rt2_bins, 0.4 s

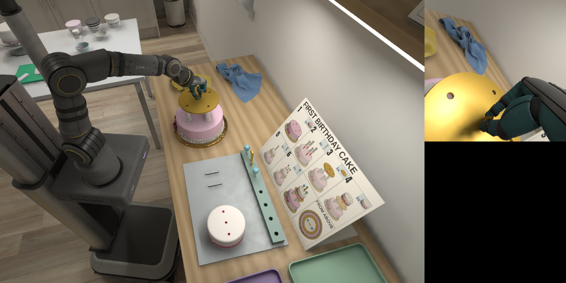R 385 310 209, 0 -1 -100, 76 65 -1, 0, tips 13 28 105, 14 44 106, 5 38 53. Base. Camera 560 -465 882, -11 63 -77, 99 12 -4

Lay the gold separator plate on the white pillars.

0 123 137 122 128 128 128 254 128 128 128 128 128 128 128 128 128 128 128 128
